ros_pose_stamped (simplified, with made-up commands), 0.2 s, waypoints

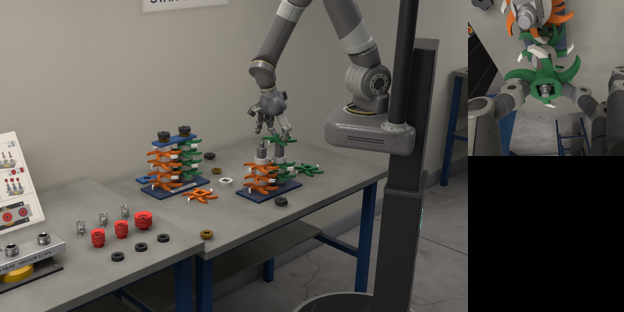R 370 -38 209, -16 -26 -95, 79 -62 3, 41, tips 0 -34 175, 30 102 174, 0 31 178, -30 100 175. Base. Camera -224 1955 903, 34 -87 -35, -93 -36 1
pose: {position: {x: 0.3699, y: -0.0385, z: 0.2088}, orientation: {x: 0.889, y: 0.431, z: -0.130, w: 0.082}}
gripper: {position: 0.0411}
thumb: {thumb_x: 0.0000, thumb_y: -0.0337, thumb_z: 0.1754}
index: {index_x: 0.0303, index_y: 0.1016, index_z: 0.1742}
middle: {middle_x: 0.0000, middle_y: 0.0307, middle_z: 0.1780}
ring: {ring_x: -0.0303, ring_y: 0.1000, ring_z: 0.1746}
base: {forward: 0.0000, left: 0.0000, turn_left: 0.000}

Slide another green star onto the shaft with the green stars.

pose: {position: {x: 0.3700, y: -0.0384, z: 0.1917}, orientation: {x: 0.890, y: 0.431, z: -0.128, w: 0.082}}
gripper: {position: 0.0278}
thumb: {thumb_x: 0.0000, thumb_y: -0.0260, thumb_z: 0.1739}
index: {index_x: 0.0303, index_y: 0.1076, index_z: 0.1699}
middle: {middle_x: 0.0000, middle_y: 0.0185, middle_z: 0.1749}
ring: {ring_x: -0.0303, ring_y: 0.0998, ring_z: 0.1747}
